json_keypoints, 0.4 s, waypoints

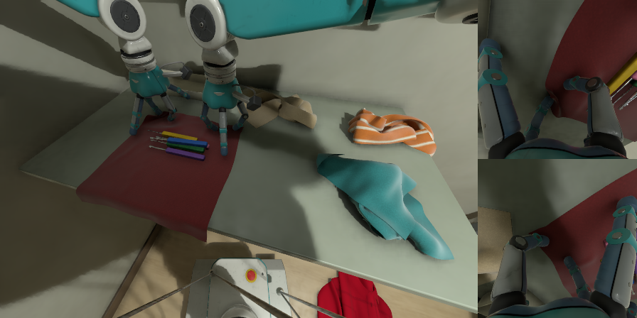R 470 36 781, 0 0 -100, -4 100 0, 37, tips 0 -26 121, 95 0 109, 0 25 121, -94 0 110. L 520 207 779, 0 0 -100, -55 -84 0, 26, tips 0 22 120, 93 0 111, 0 -18 119, -93 0 111. Base. Head 0 52. Camera 151 0 1055, 61 0 -79, 0 -100 0
{"right": {"points": [469.6, 35.6, 900.9, 470.8, 7.4, 780.8, 468.3, 64.5, 781.0], "thumb": [0.0, -25.9, 121.3], "index": [95.1, 0.0, 109.5], "middle": [0.0, 24.7, 121.5], "ring": [-94.5, 0.0, 109.9]}, "left": {"points": [519.7, 207.4, 899.3, 507.4, 188.1, 779.2, 532.8, 226.8, 779.3], "thumb": [0.0, 21.5, 119.8], "index": [93.1, 0.0, 110.8], "middle": [0.0, -18.1, 119.3], "ring": [-93.1, 0.0, 111.4]}, "base": [0.0, 0.0, 0.000], "head": [0.000, 0.908]}

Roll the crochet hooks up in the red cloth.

{"right": {"points": [470.2, 37.6, 897.6, 470.5, 23.5, 777.6, 469.3, 52.3, 777.7], "thumb": [0.0, -18.3, 117.0], "index": [90.9, 0.0, 112.7], "middle": [0.0, -17.0, 99.0], "ring": [-90.5, 0.0, 113.0]}, "left": {"points": [517.0, 204.2, 897.9, 501.6, 180.6, 777.9, 532.8, 228.0, 778.0], "thumb": [0.0, 39.5, 124.3], "index": [91.1, 0.0, 112.5], "middle": [0.0, 1.7, 108.3], "ring": [-92.8, 0.0, 110.9]}, "head": [-0.002, 0.908]}
